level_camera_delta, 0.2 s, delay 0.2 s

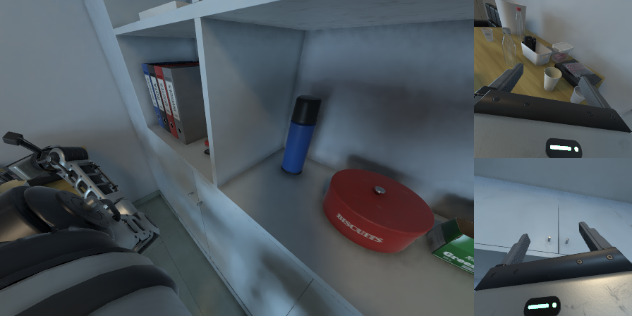R 361 -366 -316, 15 -97 17, 37 -10 -92, 97. L -665 290 379, -98 20 10, 10 0 99, 110. Base. Head 38 35. Camera 536, 0 57 82, 100 0 0

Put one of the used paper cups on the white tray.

R500500500 L536561488500498499500 E499500
